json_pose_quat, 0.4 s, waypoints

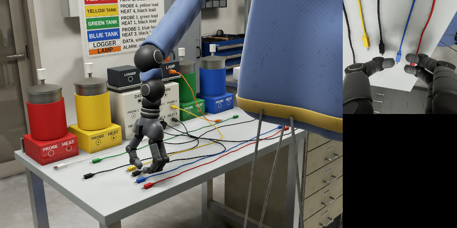R 562 55 41, 5 17 -98, -100 3 -5, 22, tips 0 -23 159, 15 22 160, -15 21 160. Base. Camera -270 896 575, 62 -73 -28, -77 -64 -3
{"arm": {"position": [0.562, 0.055, 0.041], "rotation": [0.078, -0.693, 0.715, 0.042], "gripper": 0.022, "thumb": [0.000, -0.023, 0.159], "index": [0.015, 0.022, 0.160], "middle": [-0.015, 0.021, 0.160]}, "base": [0.000, 0.000, 0.000]}

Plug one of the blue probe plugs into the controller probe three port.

{"arm": {"position": [0.567, 0.056, 0.009]}}
